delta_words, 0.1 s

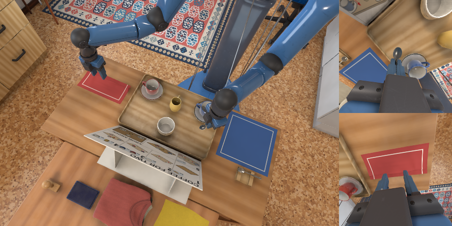R -278 831 575, 6 100 -2, -92 7 39, 43. L 232 811 325, 1 100 0, -36 1 93, 5. Base. Camera 926, 6 91 42, 100 -7 0

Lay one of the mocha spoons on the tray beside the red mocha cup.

L left 28 up 1 away 30 ccw 8 close 4 B500500500
